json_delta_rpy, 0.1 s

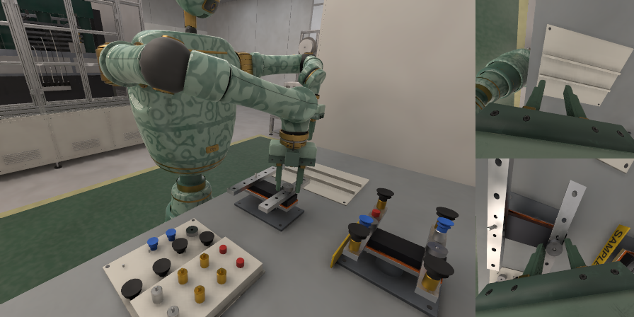R 490 -29 98, 0 1 -100, 84 54 1, 39. L 367 271 150, 0 0 -100, 100 1 0, 37. Base. Camera 754 -508 393, -63 67 -38, 72 69 2

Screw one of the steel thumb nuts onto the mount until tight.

{"right": {"position": {"x": 0.1, "y": 0.6, "z": 0.2}, "rotation": {"roll": 0.0, "pitch": 0.1, "yaw": 12.2}}}
